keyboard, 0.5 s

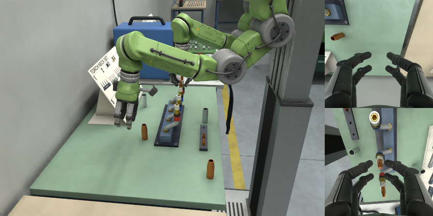R 76 467 1175, 0 100 0, -97 0 23, 26, tips 18 -21 147, 18 21 146, -18 20 147, -18 -21 147. L -134 453 808, -16 99 3, -14 0 -99, 34, tips 18 25 147, 18 -25 146, -18 -25 146, -18 25 146. Base. Camera 652, -1 45 89, 100 3 0

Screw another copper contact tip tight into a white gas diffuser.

R> a11 q36
